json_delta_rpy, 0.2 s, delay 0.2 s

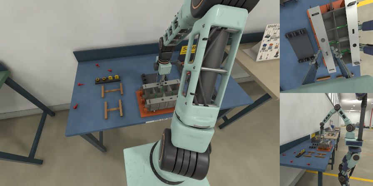R 479 -111 131, 0 0 -100, -100 1 0, 35. Base. Camera -8 121 729, 58 -12 -81, -20 -98 0

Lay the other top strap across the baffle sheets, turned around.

{"arm": {"position": {"x": -0.2, "y": -1.0, "z": -4.8}, "grip": 0.00}}
